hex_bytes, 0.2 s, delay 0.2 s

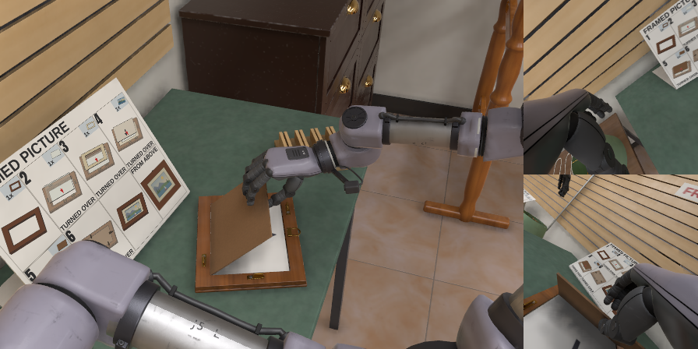R -10 706 803, -55 83 -4, -82 -55 -17, 22, tips 15 27 124, 22 65 125, 5 64 125, -12 65 121, -32 66 109. L -267 548 283, 0 100 0, 94 0 -33, 96, tips 15 12 123, 26 -105 124, 5 -106 125, -16 -106 122, -40 -102 103. Camera 1667, -1 62 78, 100 1 0

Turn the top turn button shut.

7F878E83784B7FA8158EA8017D68008018268008008208007FE8138007FC81F800800800800800800800000800800800800800800800800800800800800800800800
